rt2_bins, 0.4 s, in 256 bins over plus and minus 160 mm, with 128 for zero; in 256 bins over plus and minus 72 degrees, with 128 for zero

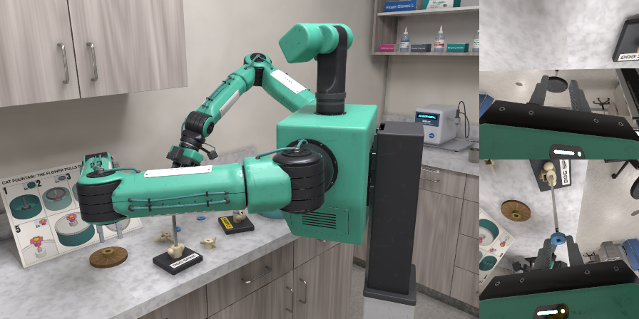R 517 33 260, 22 53 -82, -92 39 0, 26. L 623 205 155, -34 31 -89, -67 -74 0, 38. Base. Camera -117 1036 679, 36 -89 -28, -93 -37 -3

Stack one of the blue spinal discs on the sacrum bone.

0 128 128 120 128 128 128 202 128 128 128 128 128 128 168 128 128 128
